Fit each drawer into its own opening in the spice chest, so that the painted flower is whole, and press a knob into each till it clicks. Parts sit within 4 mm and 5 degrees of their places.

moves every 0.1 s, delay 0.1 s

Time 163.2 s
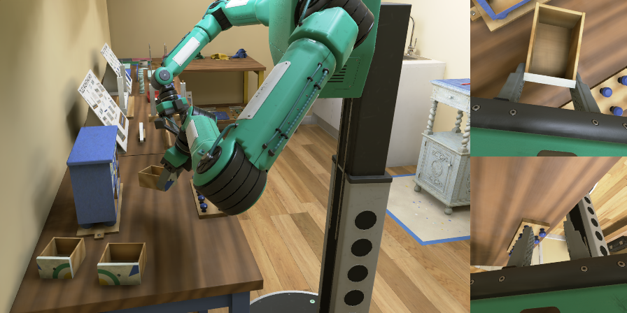C523 R454629597537586466568501574041e488529671 L452630507454586521543501590058e498577403

L485497536500484502500e477517550
L486496536500483502500e469505550
L484496537501483502500e466497550
L483497537501484501500e471497552
L484497536500484501500e477498552
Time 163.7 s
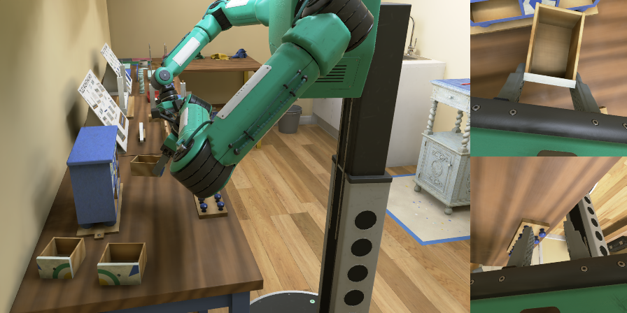C523 R454629597537586466568501574041e488529671 L442629528447585506512501599058e484584430

L485498534500484501500e479493551
L486499530501486501500e478485545
L486498525501488501500e477480538
L488498519500491501500e481480530
L490498514500493501500e485482524
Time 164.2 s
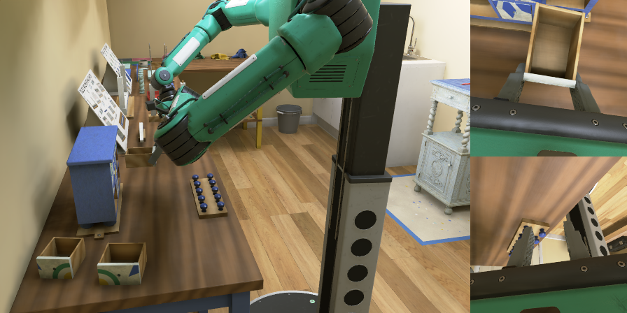C523 R454629597537586466568501574041e488529671 L434629545446584492485500599058e472578455

L492498508501495501500e490486515
L495499503e493490509
L497499500e494491504
L498499498500500500500e494491503
Le496494502
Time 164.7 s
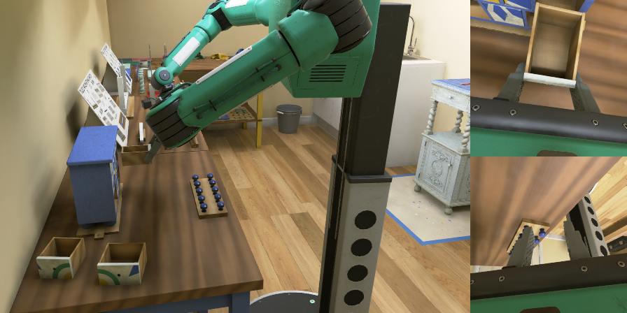C523 R454628597537586466568501574041e488529671 L430629548446584489479500598058e467571462

hold
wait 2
L501499499
hold
L501499497
L501499497
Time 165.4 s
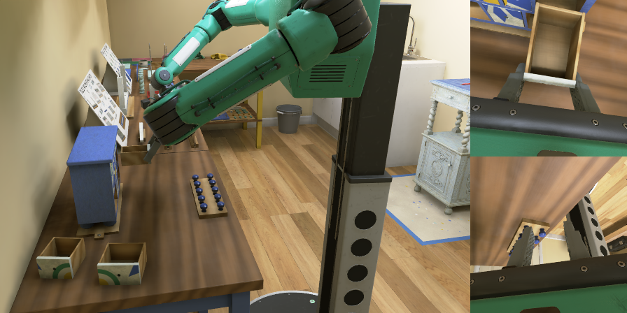C523 R454628597537586466568501574041e488529671 L430629548446584489479500598058e466570462

hold
hold
L500499499
L498499499500499500500e496495503
L497499499e494491504
L498499498e494490503
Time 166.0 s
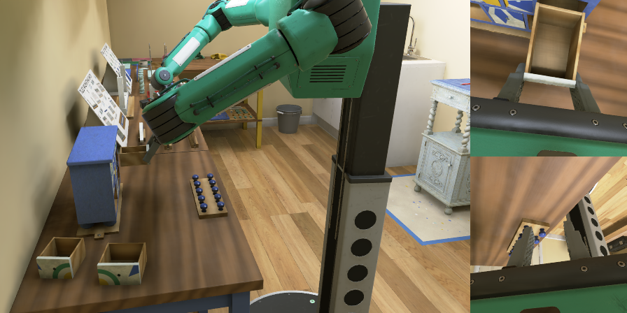C523 R454629597537586466568501574041e488529671 L429629548446584488478500598058e465569462

L498499498e495490502
L497499498e495490502
L496500498e495490503
L495499498e495490503
L495498498e495491502
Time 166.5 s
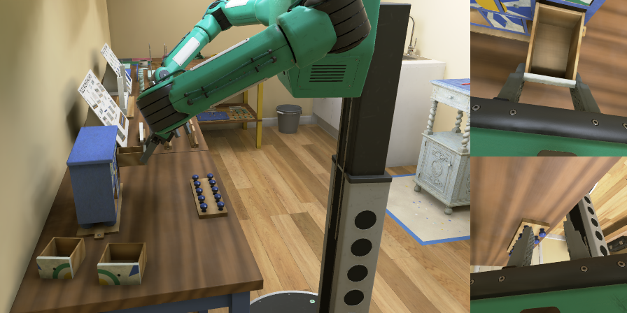C523 R454628597537586466568501574041e488529671 L426629547446584488478500598058e463564463

L496499498
L496499497
L497498497
L496498498
L496498498
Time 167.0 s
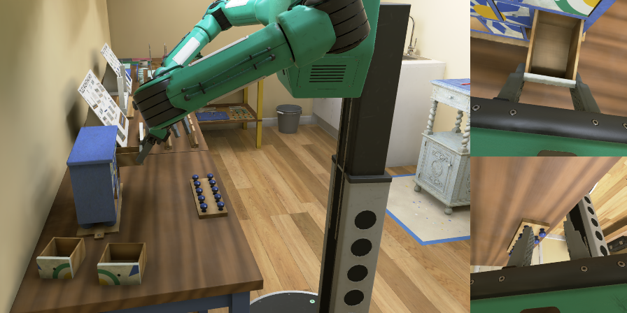C523 R454628597537586466568501574041e488529671 L424629546447584488478500598058e461561463

L496499498
L495499498
L495499498
L496499498
L497499498
